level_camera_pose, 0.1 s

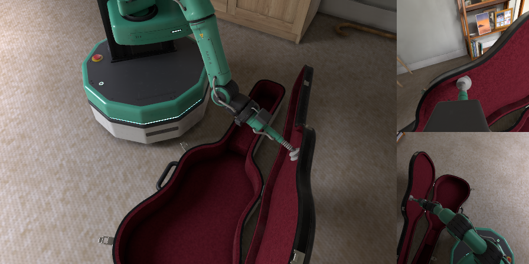R 286 750 492, 76 36 -54, -62 15 -77, 40. Camera 1153, 0 80 61, 100 0 0
R571687373576536446438515423040

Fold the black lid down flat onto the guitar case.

R565685375576535446438514422040
